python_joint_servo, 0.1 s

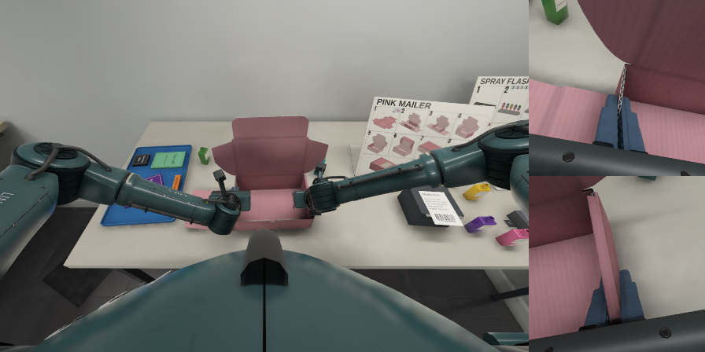R joints 80 31 -124 104 33 -57 101, 472 -138 33, 50 0 -87, 3 -100 2, 9. L joints 71 25 -121 103 4 -73 118, 498 95 55, 80 1 -60, 2 -100 1, 2. Torso joints 493. Base. Head 0 50. Camera 105 -1 597, 64 0 -77, 0 -100 0
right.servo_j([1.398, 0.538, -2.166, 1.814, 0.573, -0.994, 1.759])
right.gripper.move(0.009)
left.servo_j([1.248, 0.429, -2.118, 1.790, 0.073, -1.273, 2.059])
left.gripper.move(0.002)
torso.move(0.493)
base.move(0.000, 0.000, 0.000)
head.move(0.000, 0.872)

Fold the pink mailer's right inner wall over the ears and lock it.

right.servo_j([1.397, 0.522, -2.167, 1.805, 0.581, -1.017, 1.761])
right.gripper.move(0.000)
left.servo_j([1.247, 0.429, -2.119, 1.780, 0.093, -1.263, 2.051])
left.gripper.move(0.000)
head.move(0.002, 0.872)
